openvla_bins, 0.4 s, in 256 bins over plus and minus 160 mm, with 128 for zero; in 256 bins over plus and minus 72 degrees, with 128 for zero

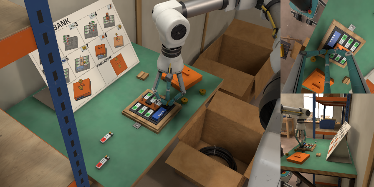R 95 28 1008, 1 75 66, -80 -39 45, 3, tips 0 -10 199, 6 3 198, -5 3 198. Camera 1582, -1 -75 -66

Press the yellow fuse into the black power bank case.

128 128 129 128 128 128 0 128 128 128 128 128 128 128 128 128
